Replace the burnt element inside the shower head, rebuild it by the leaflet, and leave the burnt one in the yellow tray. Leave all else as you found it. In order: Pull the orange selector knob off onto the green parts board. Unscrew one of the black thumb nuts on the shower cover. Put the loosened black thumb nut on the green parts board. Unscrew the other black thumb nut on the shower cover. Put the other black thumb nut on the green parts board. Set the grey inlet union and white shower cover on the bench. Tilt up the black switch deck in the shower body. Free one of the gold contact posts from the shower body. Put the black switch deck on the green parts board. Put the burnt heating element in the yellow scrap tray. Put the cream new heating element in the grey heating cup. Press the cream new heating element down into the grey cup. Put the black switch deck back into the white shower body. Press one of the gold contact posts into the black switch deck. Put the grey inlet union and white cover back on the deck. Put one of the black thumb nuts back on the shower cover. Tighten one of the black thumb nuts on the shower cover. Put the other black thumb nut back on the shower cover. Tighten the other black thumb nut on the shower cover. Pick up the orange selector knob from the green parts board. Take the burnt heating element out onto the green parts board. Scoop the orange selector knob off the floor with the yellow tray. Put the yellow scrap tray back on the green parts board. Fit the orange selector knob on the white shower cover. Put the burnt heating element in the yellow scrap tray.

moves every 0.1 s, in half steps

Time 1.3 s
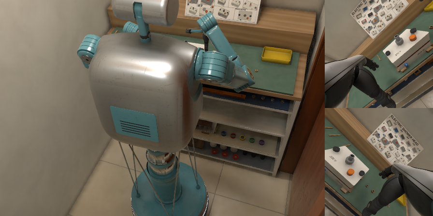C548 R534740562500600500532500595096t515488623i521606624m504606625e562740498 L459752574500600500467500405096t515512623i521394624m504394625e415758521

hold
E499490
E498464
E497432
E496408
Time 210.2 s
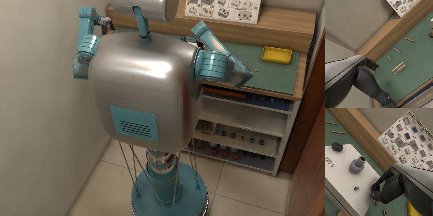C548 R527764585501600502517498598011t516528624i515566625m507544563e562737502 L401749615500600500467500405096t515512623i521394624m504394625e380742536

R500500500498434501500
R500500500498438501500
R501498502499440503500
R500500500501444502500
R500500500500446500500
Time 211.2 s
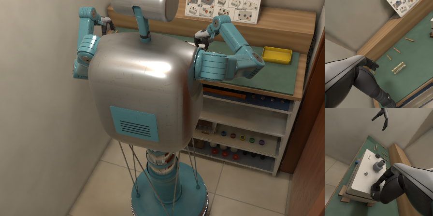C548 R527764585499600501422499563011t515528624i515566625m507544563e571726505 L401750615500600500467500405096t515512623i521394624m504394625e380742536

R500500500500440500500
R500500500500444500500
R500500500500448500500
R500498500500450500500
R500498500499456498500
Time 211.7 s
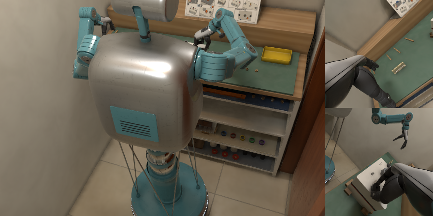C548 R526764585498600500402498518011t515528624i515566625m507544563e564720515 L401749616500600500467500405096t515512623i521394624m504394625e380742536

R498500501499472498500
hold
hold
R500500500500500500500
hold
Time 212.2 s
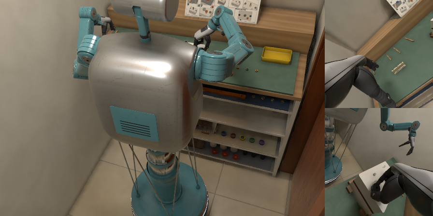C548 R526764585498600500400498505011t515528624i515566625m507544563e561718518 L401749615500600500467500405096t515512623i521394624m504394625e380742536

R500498500
R500496500
hold
R500498500
R499498498
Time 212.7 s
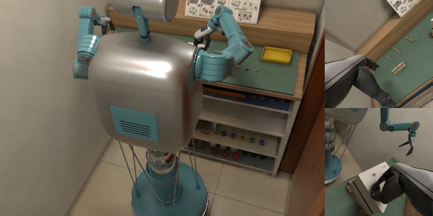C548 R526763585498600500400498505011t515528624i515566625m507544563e561718518 L401750615500600500467500405096t515512623i521394624m504394625e380742536

hold
hold
R498498501
hold
hold
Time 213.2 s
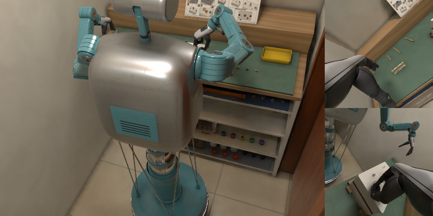C548 R526763585498600500400498505011t515528624i515566625m507544563e562718518 L401750616500600500467500405096t515512623i521394624m504394625e380742536

R500498500
hold
hold
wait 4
R500498500t502513497i502487497m500501500
R500496500t502518495i502482494
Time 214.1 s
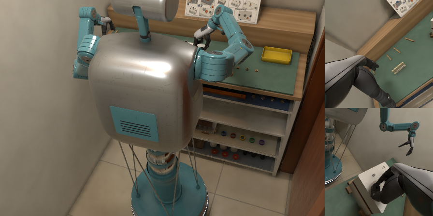C548 R526762585498600500400498505011t515528624i515565625m507544563e562717518 L401750616500600500467500405096t515512623i521394624m504394625e380742536

R500494500t502519495
R500492500t502520494i503481494m500500499
R500490500
R500490500
R500490500
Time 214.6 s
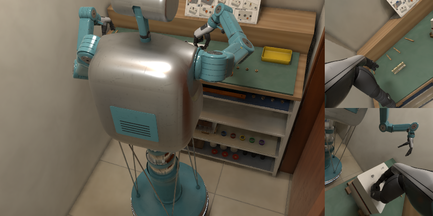C548 R526760585498600500400498505011t515529624i516565625m507545562e562717518 L401749616500600500467500405096t515512623i521394624m504394625e380742536

R500490500
R500490500
R500492500
R501494502
hold
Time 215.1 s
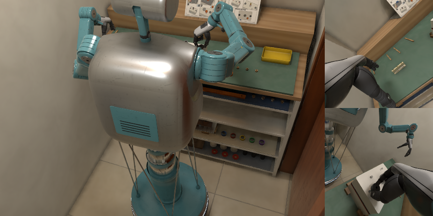C548 R526758585498600500400498505011t515529624i516565625m507545562e562716518 L401749615500600500467500405096t515512623i521394624m504394625e380742536

R500498500
hold
hold
R505500497500508500500
R510498493500516500500
R515496491500526500500
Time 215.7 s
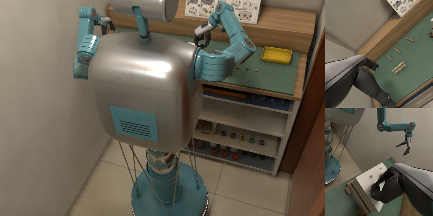C548 R527758584498600500401499511011t515529624i516565625m507545562e564717516 L401750616500600500467500405096t515512623i521394624m504394625e380742536

R519496489499532498500
R520496486499534498500
R520496486500534500500
R518494487500534500500
R520494486499536498500
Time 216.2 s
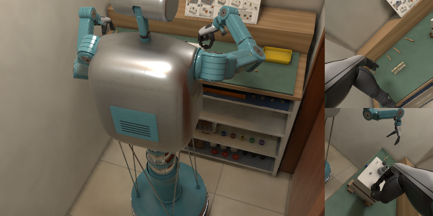C548 R532756581500600500408500540011t515529624i516565625m507545562e573721507 L401749615500600500467500405096t515512623i521394624m504394625e380742536

R522502485500536500500
R523508487500536500500
R522514485500534500500
R521514483500534500500
R521516483500536500500
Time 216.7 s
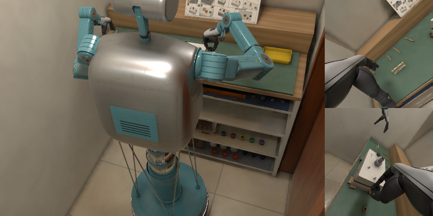C548 R538758578500600500425500567011t515529624i516565625m507545562e579725497 L401750616500600500467500405096t515512623i521394624m504394625e380742536

R521516483500536500500
R521516483500534500500
R522516481500534500500e518504463
R523516478500536500500t503519494
R521518479500536500500
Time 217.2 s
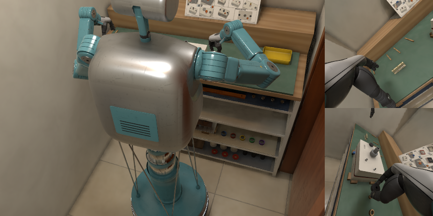C548 R544762573500600500450500587011t515529624i516565625m507545562e583727487 L401749616500600500467500405096t515512623i521394624m504394625e380742536

R516524483500536500500
R512532488500536500500
R507544492500534500500
R505552496500534500500
R501556497500536500500
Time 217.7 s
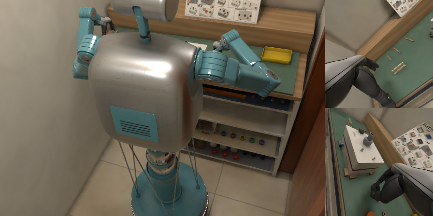C548 R547772570499600500480500598011t516529624i516565625m507545562e582732481 L401750615500600500467500405096t515512623i521394624m504394625e380742536

R500556496500536500500
R499554494499534498500
R499550494499534498500
R498542496500528500500
R498532496502522499500
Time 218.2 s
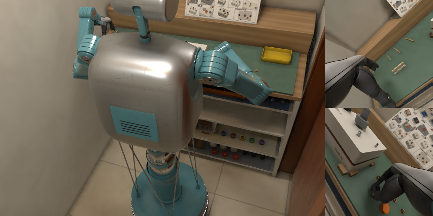C548 R547785569499600499510501599011t516529624i516565625m507545562e575741478 L401750616500600500467500405096t515512623i521394624m504394625e380742536

R499516498
R500506500500504500500
hold
hold
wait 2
R500502500
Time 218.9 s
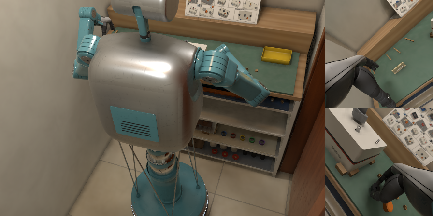C548 R547787569499600500515500599011t516529624i516565625m507545562e573742477 L401749615500600500467500405096t515512623i521394624m504394625e380742536

R500506500
R500508500
R500508500
R500506500
R500506500
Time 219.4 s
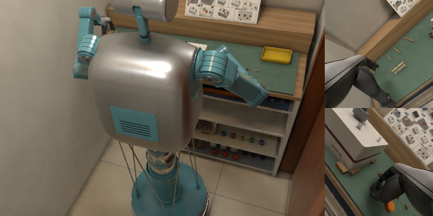C548 R547789569499600500515500599011t516529624i516565625m507545562e573742477 L401750616500600500467500405096t515512623i521394624m504394625e380742536

R503506501
R503508501
R502506499
R502506499
R502508499
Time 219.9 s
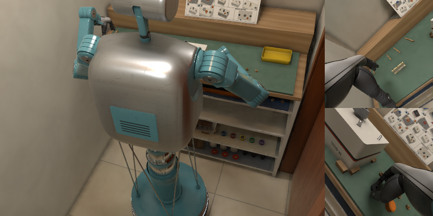C548 R547790569499600500515500599011t516529624i516565625m507545562e572743477 L401749615500600500467500405096t515512623i521394624m504394625e380742536

R500500500
hold
hold
hold
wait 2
Rt501518494i502483494
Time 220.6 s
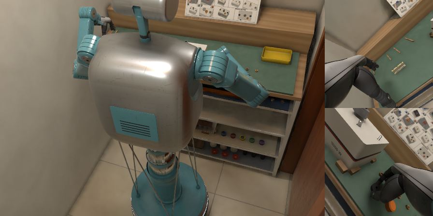C548 R547790569499600500515500599011t516529624i516565625m507545562e572743477 L401750615500600500467500405096t515512623i521394624m504394625e380742536

Rt501509498i501491498
Rt500499500i501500500
R502500499i500501500
Rt500499500i500502500
Rt500498500i500502500
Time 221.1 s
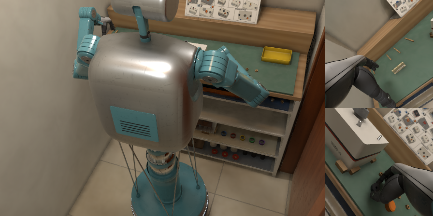C548 R547790569499600500515500599014t516527624i516567626m507545562e572743477 L401750616500600500467500405096t515512623i521394624m504394625e380742536

Rt500497500i500503500
Rt500492500i500507500m500499505
Rt499494500m500498507
Rm500499509
hold
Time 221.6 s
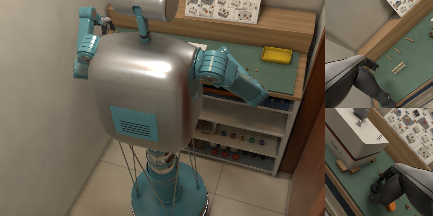C548 R547790569499600500515500599023t516520624i516574626m507543569e572743477 L401749616500600500467500405096t515512623i521394624m504394625e380742536

Rm499501505
hold
hold
Rm500500501
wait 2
R500488500 L519498493500502500500
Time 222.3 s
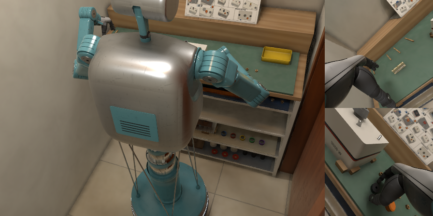C548 R547790569499600500515500599024t515520624i516575626m506544574e572743477 L401749616500600500467500405096t515512623i521394624m504394625e380742536

R500476500 L541496488500504500500
R502462499 L560494483500506500500
R502454499 L570494480500506500500
R504446498 L578492479500508500500
R505444497499498498500 L581492480500508500500
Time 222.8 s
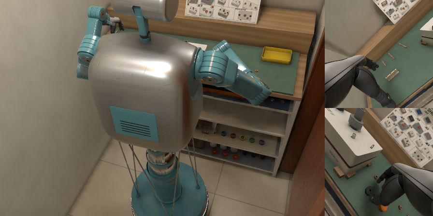C548 R547780568499600500515500599024t515519624i516575626m506544574e575740478 L416748611500600500463500407096t515512623i521394624m504394625e385744537

R511446495499494498500 L582492481500508500500
R517448494500492500500 L581494480499508498500
R521448497500490500500 L583496479499508498500
R521450497500490500500 L586498475500508500500
R521452497500490500500 L586500475500510500500
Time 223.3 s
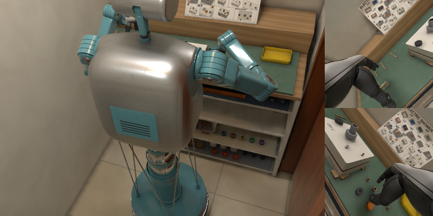C548 R552767567500600500508500600024t515519624i516575626m506544574e581735479 L438747606500600500456500410096t515512623i521394624m504394625e395745540

R520454495498490501500 L582502477500510500500
R519452498498490501500 L580504478499508498500
R517452499500490500500 L577502479499508498500e551506505
R514460498500492500500 L566502485500508500500
R512470497500494500500 L552500489
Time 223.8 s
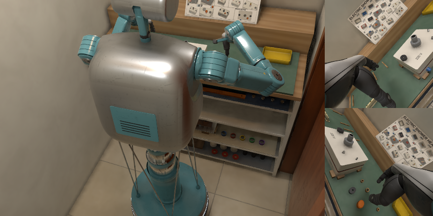C548 R556755566500600500500500600024t515519624i516575626m506544574e585729479 L458747600500600500450500414096t515512623i521394624m504394625e407747542

R506484499 L531500494
hold
R500500500
hold
hold
L506502499500508500500
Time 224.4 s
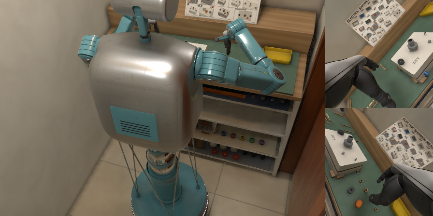C548 R557753566500600500498500600024t515519624i516575626m506544574e586727479 L462747600500600500449500414096t515512623i521394624m504394625e409746543

L513506500500516500500
L521508501500524500500
L525508501500528500500
L528508502500530500500
L529510502499532498500
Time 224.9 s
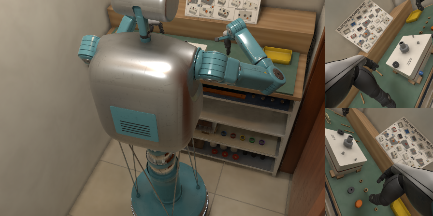C548 R557753566500600500498500600024t515519624i516575626m506544574e586727479 L467749600500600500432500426096t515512623i521394624m504394625e409745544

L531510501499532498500
L531510501500532500500
L529508500500532500500
L529508500500532500500
L529508502500532500500
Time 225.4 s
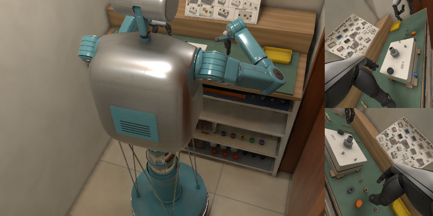C548 R557753566500600500498500600024t515519624i516575626m506544574e586727479 L475751600500600500414500449096t515512623i521394624m504394625e411743548

L531508501501532497500
L531510501499532498500
L529510500500532500500
L529508500500530500500
L529508500500528500500
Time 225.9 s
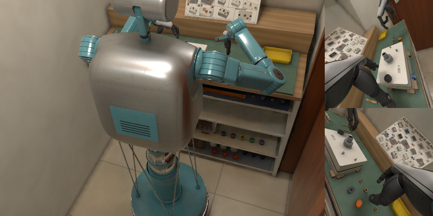C548 R557753566500600500498500600024t515519624i516575626m506544574e586727479 L483754600500600500403500476096t515512623i521394624m504394625e416739552

L524508500500524500500
L519506498502520499500
Le501492506
L503500501500504500500
hold
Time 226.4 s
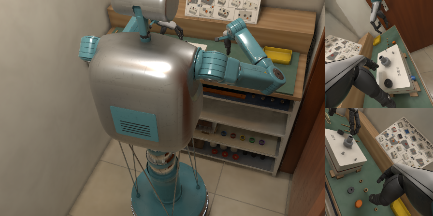C548 R557753566500600500498500600024t515519624i516575626m506544574e586727479 L486755600500600500401500490096t515512623i521394624m504394625e418736554

hold
hold
Li499500500m500507500
Li497500500m500533494
Li495500500m501556473
